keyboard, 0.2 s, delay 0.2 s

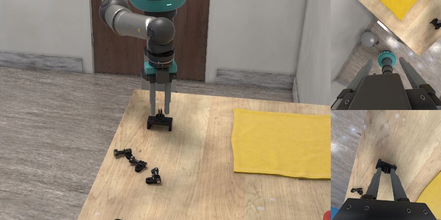R 0 727 1321, 0 100 0, 99 0 17, 27. L 219 483 1623, 0 100 0, -80 0 -60, 80. Camera 1665, 1 48 88, 100 -2 0

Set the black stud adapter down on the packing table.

R> x27
